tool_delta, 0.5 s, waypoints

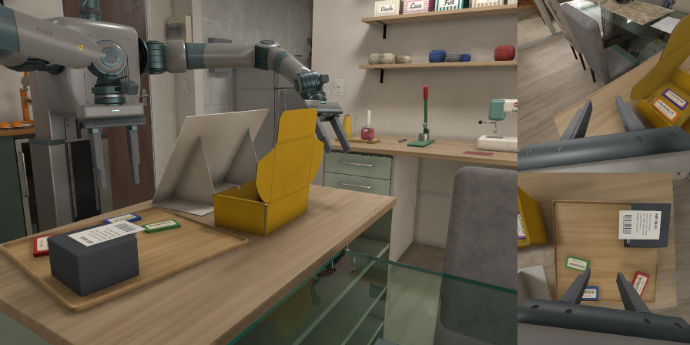R -307 205 862, 5 100 -6, -77 0 -64, 62. L 231 178 1166, 29 71 -64, -89 -5 -46, 56. Base. Camera 345, 0 21 98, 100 0 0

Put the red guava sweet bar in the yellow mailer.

R446633537497499522500 L500501500 B500500500
